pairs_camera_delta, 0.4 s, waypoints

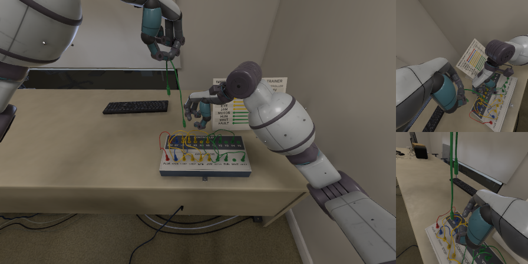R -20 -34 573, -31 80 52, -56 -59 58, 12, tips 24 35 134, 26 82 136, 9 54 93. L -81 -197 396, 0 71 70, -58 57 -58, 0, tips 24 -49 134, 28 -65 136, 9 -56 78. Base. Head 0 45. Camera 628, 0 -71 -71

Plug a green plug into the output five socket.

R: position x=+0 y=+0 z=+0 grip=+1 thumb thumb_x=+0 thumb_y=+0 thumb_z=-1 index index_x=+0 index_y=+0 index_z=+0 middle middle_x=+0 middle_y=+0 middle_z=+0 | L: position x=+0 y=+0 z=+0 thumb thumb_x=+1 thumb_y=-5 thumb_z=-3 index index_x=+1 index_y=+5 index_z=-3 middle middle_x=+0 middle_y=+0 middle_z=+0 | base forward=-6 left=+2 turn_left=+0.0
